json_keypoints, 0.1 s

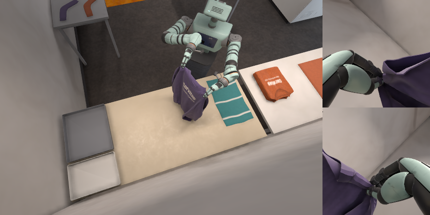R 620 -56 567, 71 -7 -71, 70 -6 71, 0, tips 15 38 103, 19 48 106, 5 44 104. L 763 154 567, 65 -28 -71, -65 28 -71, 0, tips 14 -43 102, 19 -50 107, 7 -44 104. Base. Camera 1242 46 1430, -32 -12 -94, -42 91 3
{"right": {"points": [535.6, -48.1, 651.8, 613.3, -55.4, 560.1, 627.3, -56.6, 574.3], "thumb": [15.0, 37.5, 103.0], "index": [19.4, 48.0, 105.9], "middle": [5.2, 44.1, 104.4]}, "left": {"points": [684.5, 187.0, 652.0, 756.4, 156.6, 560.3, 769.3, 151.1, 574.5], "thumb": [14.4, -42.6, 101.6], "index": [19.2, -50.1, 106.7], "middle": [6.6, -43.8, 104.5]}, "base": [0.0, 0.0, 0.000]}

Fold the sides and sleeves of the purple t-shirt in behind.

{"right": {"points": [535.5, -48.3, 652.0, 613.2, -55.7, 560.2, 627.2, -56.9, 574.4], "thumb": [17.9, 66.3, 85.5], "index": [15.9, 23.6, 92.6], "middle": [4.5, 35.3, 99.6]}, "left": {"points": [684.4, 187.1, 652.2, 756.3, 156.7, 560.5, 769.2, 151.1, 574.7], "thumb": [16.9, -67.2, 85.8], "index": [16.1, -22.9, 92.5], "middle": [4.6, -34.1, 98.4]}}
